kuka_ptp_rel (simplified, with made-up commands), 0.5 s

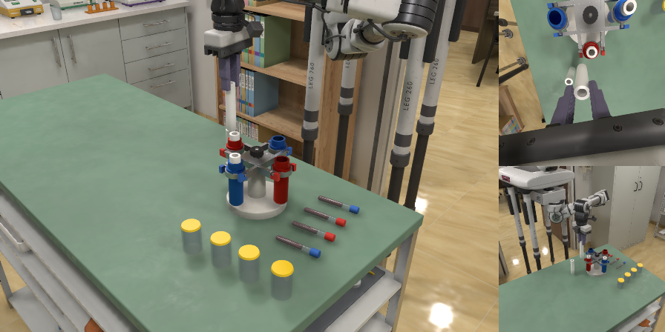R joints -49 111 72 115 63 97 18, 625 -100 258, 0 0 -100, 100 0 0, 22. Torso joints 687. Base. Camera 1400 506 608, -71 -50 -50, -58 81 0

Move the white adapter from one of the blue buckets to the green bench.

PTP_REL {A1 6.62, A2 -5.59, A3 12.11, A4 2.53, A5 10.48, A6 -8.27, A7 -5.02}
GRIP(17.3)
